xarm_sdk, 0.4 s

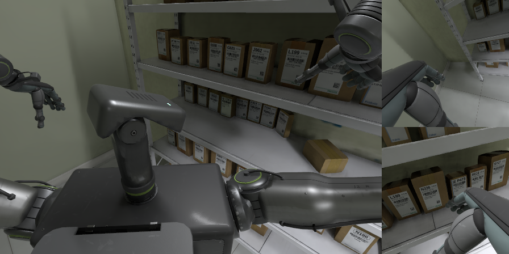R 257 -465 1355, 70 10 -71, 18 -98 4, 114, tips 18 -13 147, 25 124 148, 5 125 149, -15 125 145, -33 123 122. L 442 406 1176, 0 0 -100, -100 0 0, 114, tips 18 13 147, 25 -124 148, 5 -124 149, -15 -125 145, -33 -123 122. Camera -238 -99 1515, 85 -2 -52, -4 -100 -2
right.set_servo_cartesian([257.3, -464.9, 1354.6, 176.4, -44.6, 13.0])
right.set_gripper_position(850)
right.move_thumb(17.8, -12.6, 147.0)
right.move_index(25.1, 124.1, 148.4)
right.move_middle(4.7, 124.6, 149.1)
right.move_ring(-14.9, 125.1, 144.7)
right.move_little(-33.4, 123.0, 122.4)
left.set_servo_cartesian([442.4, 406.5, 1176.4, -180.0, 0.1, -89.9])
left.set_gripper_position(850)
left.move_thumb(17.9, 12.6, 147.0)
left.move_index(25.1, -124.1, 148.4)
left.move_middle(4.8, -124.5, 149.1)
left.move_ring(-14.9, -125.2, 144.7)
left.move_little(-33.4, -122.9, 122.4)

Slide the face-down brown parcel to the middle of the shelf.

right.set_servo_cartesian([238.6, -483.2, 1366.6, 185.5, -51.8, -7.6])
left.set_servo_cartesian([442.6, 406.2, 1176.5, -179.9, 0.1, -89.9])
